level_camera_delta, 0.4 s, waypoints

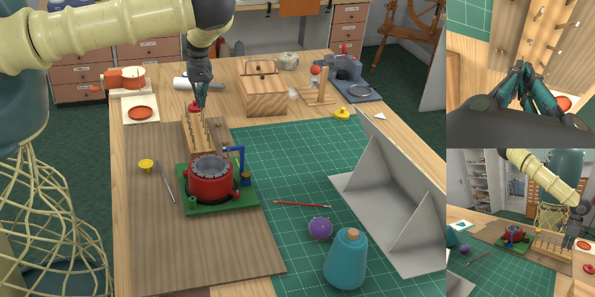R -78 796 1400, 0 100 0, -98 0 -21, 2. Base. Camera 919, 0 58 81, 100 0 0

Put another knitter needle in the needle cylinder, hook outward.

R502392491499504501498 B500500500
